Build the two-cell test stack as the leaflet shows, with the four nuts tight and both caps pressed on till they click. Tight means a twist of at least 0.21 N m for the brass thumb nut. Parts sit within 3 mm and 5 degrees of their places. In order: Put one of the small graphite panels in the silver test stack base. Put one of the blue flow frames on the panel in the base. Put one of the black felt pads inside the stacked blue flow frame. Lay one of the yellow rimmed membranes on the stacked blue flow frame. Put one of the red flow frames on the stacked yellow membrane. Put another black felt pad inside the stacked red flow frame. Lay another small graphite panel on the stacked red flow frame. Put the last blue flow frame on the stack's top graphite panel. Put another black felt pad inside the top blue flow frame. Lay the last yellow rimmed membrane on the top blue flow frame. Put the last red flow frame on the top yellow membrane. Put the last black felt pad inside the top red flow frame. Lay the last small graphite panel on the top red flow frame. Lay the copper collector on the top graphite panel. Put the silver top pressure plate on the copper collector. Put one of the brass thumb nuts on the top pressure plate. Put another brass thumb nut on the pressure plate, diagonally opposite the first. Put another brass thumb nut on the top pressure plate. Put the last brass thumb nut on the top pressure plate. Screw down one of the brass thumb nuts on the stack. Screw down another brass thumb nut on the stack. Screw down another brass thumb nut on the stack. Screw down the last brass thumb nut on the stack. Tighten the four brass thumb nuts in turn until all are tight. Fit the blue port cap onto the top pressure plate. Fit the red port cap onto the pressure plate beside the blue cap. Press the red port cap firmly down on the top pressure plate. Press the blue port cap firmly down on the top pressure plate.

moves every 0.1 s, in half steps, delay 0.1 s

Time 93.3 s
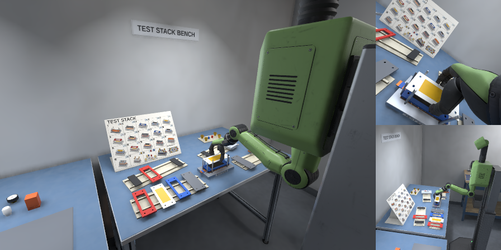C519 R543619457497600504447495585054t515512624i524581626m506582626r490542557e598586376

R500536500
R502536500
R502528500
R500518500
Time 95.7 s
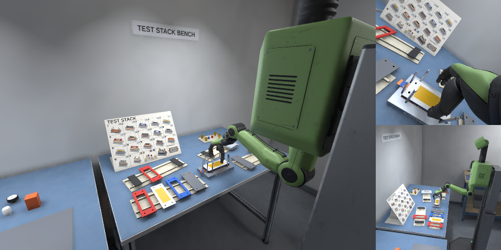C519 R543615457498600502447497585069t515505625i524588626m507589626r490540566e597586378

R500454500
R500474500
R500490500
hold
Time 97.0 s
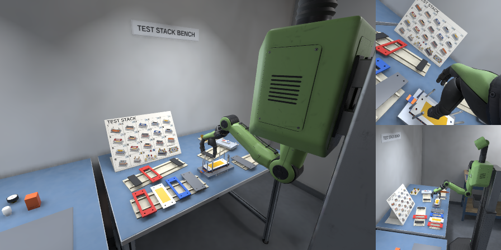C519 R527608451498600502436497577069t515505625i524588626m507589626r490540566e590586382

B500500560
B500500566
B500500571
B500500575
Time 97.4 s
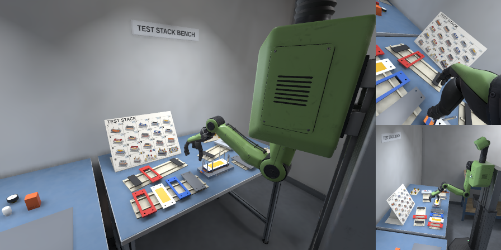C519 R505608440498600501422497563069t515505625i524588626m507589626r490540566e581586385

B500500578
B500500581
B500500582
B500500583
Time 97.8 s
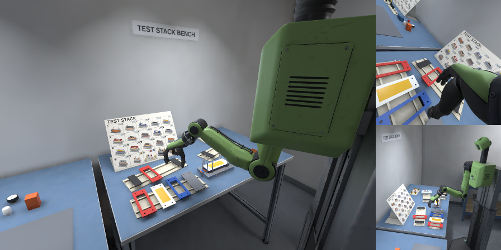C519 R482608421498600501409497542069t515505625i524588626m507589626r490540566e569586385

B500500583
B500500582
B500500581
B500500578
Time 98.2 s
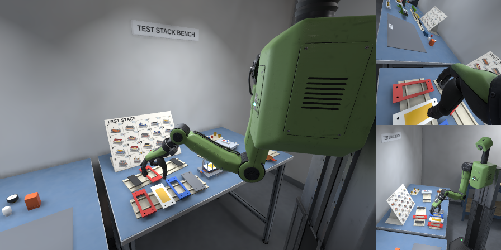C519 R464608396497600500402497519069t515505625i524588626m507589626r490540566e557586383

B500500574
B500500569
B500500565
B500500559
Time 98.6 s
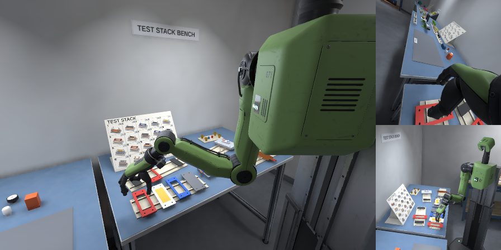C519 R454608372497600500400497497069t515505625i524588626m507589626r490540566e548586378

B500500552
B500500545
B500500538
B500500530
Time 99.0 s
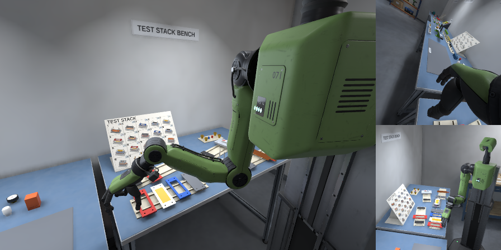C519 R450608355498600499401497483069t515505625i524588626m507589626r490540566e542586374

B500500522
R500500502 B500500513
hold
hold
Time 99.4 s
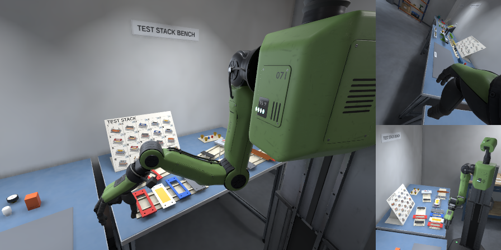C519 R450608349498600499402497479069t515505625i524588626m507589626r490540566e540586373

hold
R497504513499508496500 B500500500
R493510530498518492500
R490516552497532486500
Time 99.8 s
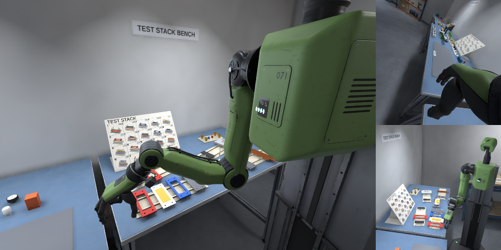C519 R449609352500600499401500485069t515505625i524588626m507589626r490540566e539586376

R487520569496542482500
R485522577496548484500
R487520577497550486500
R489518577499550486500
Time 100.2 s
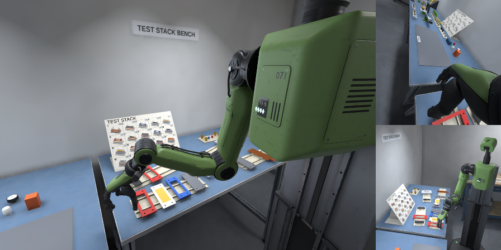C519 R447614367511599493403512519069t515505625i524588626m507589626r490540566e533584388

R491518574499550486500
R493518574499550488500
R495516573502550489500
R497514573502552491500
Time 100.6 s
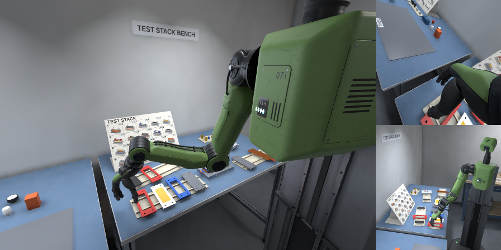C519 R445618383517598487418521554069t515505625i524588626m507589626r490540566e528581396

R497514573503552493500
R498514570504552493500
R500514568504552493500
R502512567505550495500
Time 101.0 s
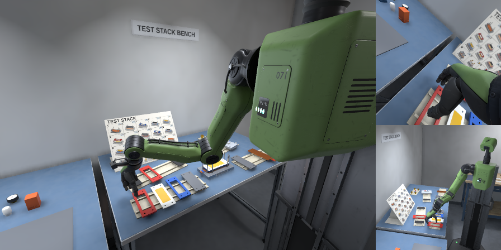C519 R445621397516597483447524581069t515505625i524588626m507589626r490540566e523578402

R503512567507550494500
R507512564507550496500
R507508564510550498500
R508508562510550498500
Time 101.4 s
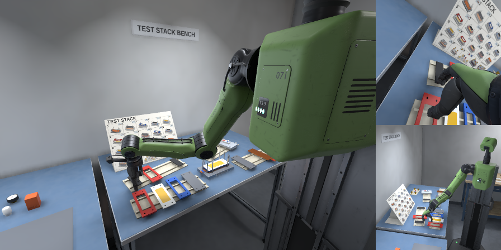C519 R446624411512598482482520596069t515505625i524588626m507589626r490540566e518575407

R510508561510552498500
R512508559512552497500
R514506558512550497500
R514504558514550499500
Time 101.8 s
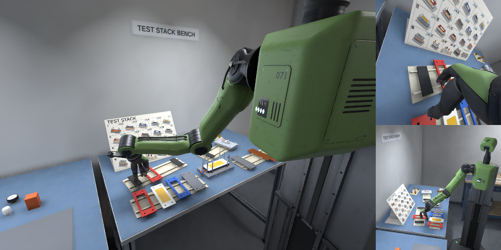C519 R448626424508599486520512597069t515505625i524588626m507589626r490540566e513572409

R515502556514550499500
R519502553516548498500
R518500551516548500500
R520500549518548500500
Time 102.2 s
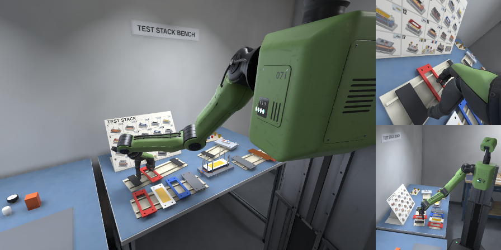C519 R451627436505600495554502584069t515505625i524588626m507589626r490540566e508568411

R521498544516544500500
R517498535515532501500
R511498522510522500500
R506498509
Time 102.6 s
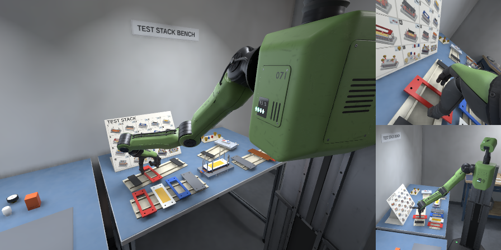C519 R454627444504600504574494567069t515505625i524588626m507589626r490540566e504565412

R502498501502502500500
hold
hold
R500508498500500500500
R499516496499502502500
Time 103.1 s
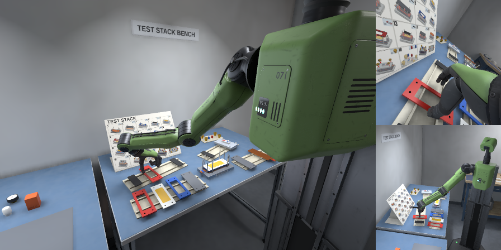C519 R454626444504600505575494566069t515505625i524588626m507589626r490540566e504565412

R497524495
R497526495497500503500
R499522496
R500514498
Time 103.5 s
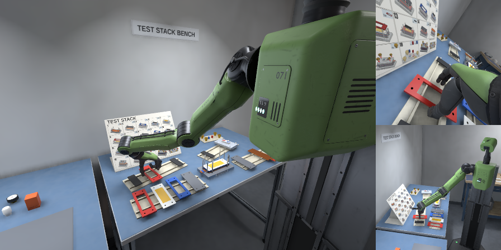C519 R454632443503600503576496565069t515505625i524588626m507589626r490540566e503565410

R500506500
hold
R500500500
hold
Rt500504500i500497500m500496500
Rt500511500i500489500m500488500
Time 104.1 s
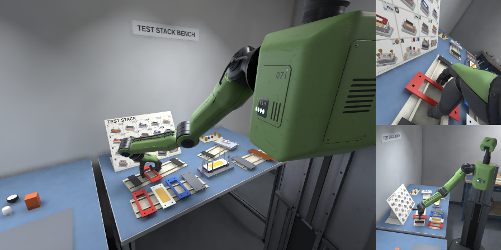C519 R454633443503600503576496565069t515505625i524588626m507589626r490540566e503565410

Rt500511500
Rt500500499i500498500m500497500
Rt500505500i500501500m500500499
Rt501511499i499498499m500497498r500500497
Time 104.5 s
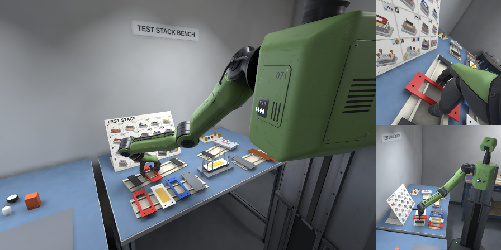C519 R454633443503600503576496565057t515510624i524582626m507582626r490540566e503565410

Rt501516499i499495499m500494498
Rt501513499r500500497
Rt500514499i500492500m499491499r500500497
R500494500
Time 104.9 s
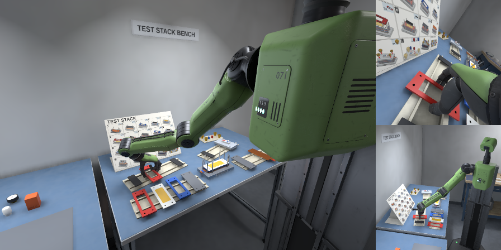C519 R454633443502600503576496565054t515513624i523582625m507582625r490540562e503565410

R500486500t500514498r500500497
R500476498502496500500m500492499r500501497
R500470498500490498500
R499476494498482499500t501515498r500501497
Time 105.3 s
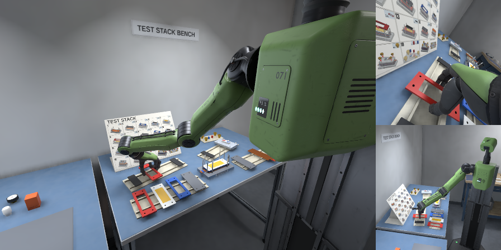C519 R454628443503600503573495568053t515513624i524581626m506581625r490541558e504565411

R496490491494474499500
R494498483491466498500
R491498478489460498500r500501499
R489498470487456499500
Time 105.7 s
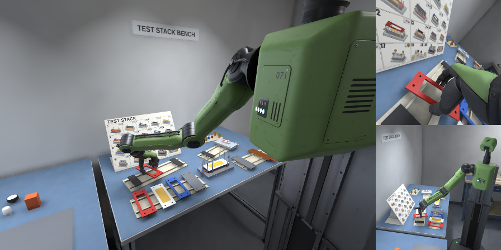C519 R452627439504600498554499584053t515513624i524581626m506581625r490542556e510568413

R487498462488454501500
R485498454488450501500
R484496450488450501500
R485494446488450501500
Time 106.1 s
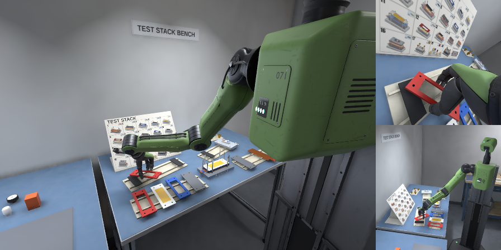C519 R450626430506599491521508598053t515513624i524581626m506581625r490542556e516571413

R484494442488450503500
R488494439490450502500
R489492437491448504500
R489490435493448504500
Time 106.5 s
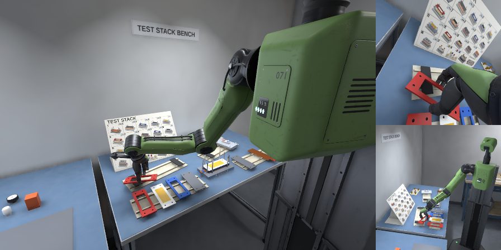C519 R447624417508599486482515597053t515513624i524581626m506581625r490542556e521574411

R490488432493448504500
R492488432493450506500
R496488429495450505500
R497486427496448507500
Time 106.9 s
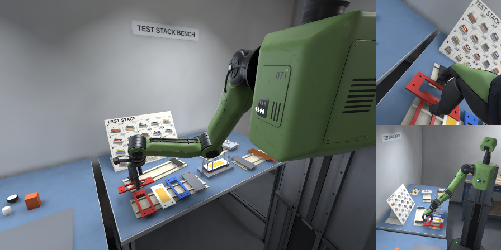C519 R445622403511598486446518582053t515513624i524581626m506581625r490542556e526577407

R497484427496448509500
R499484424498450509500
R500484422498450509500
R504484421500450510500
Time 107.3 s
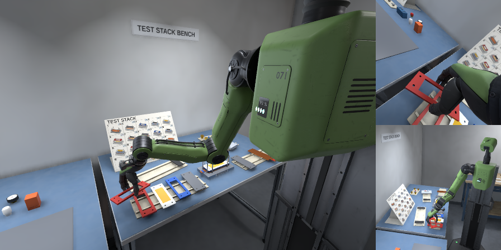C519 R445618387509599488418514555053t515513624i524581626m506581625r490542556e531581401

R506482421501450512500
R507480418501450514500
R509480416502450516500
R511478415504450518500
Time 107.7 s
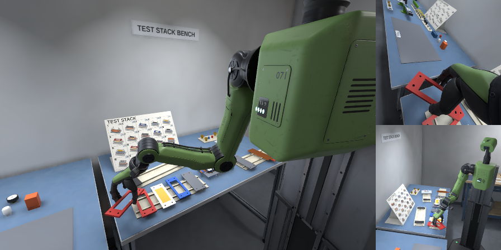C519 R446614370502600492402504521053t515513624i524581626m506581625r490542556e537584392

R513476415505452519500
R515476414505454519500
R513476417507458519500
R512480436506468517500
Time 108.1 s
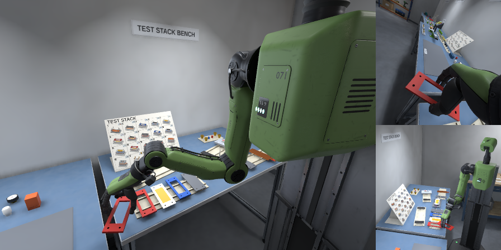C519 R448609353490599496401489486053t515513624i524581626m506581625r490542556e544586378

R508486457503480512500
R505494476501490506500
hold
hold
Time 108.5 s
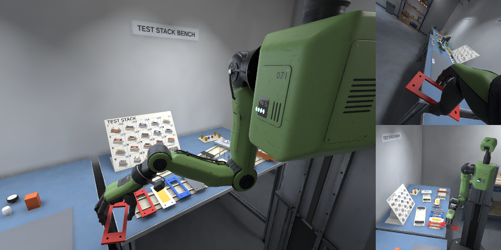C519 R449607347484599497404484477053t515513624i524581626m506581625r490542556e547586373

hold
hold
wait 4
B500500498
B500500493
